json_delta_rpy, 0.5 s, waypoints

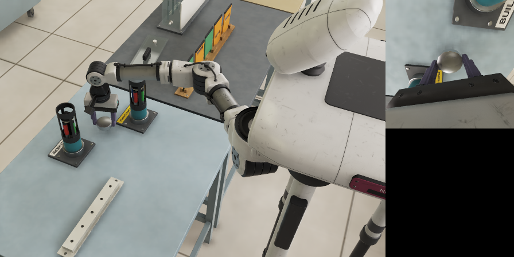R 823 -192 50, 0 0 -100, 95 31 0, 58. Base. Camera 152 759 1205, 23 -66 -72, -93 -37 5

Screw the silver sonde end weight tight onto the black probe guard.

{"arm": {"position": {"x": 7.8, "y": 22.5, "z": 121.4}, "rotation": {"roll": 0.0, "pitch": -0.1, "yaw": 33.2}, "grip": 0.44}, "base": {"forward": 0.1, "left": 0.0, "turn_left": 0.0}}
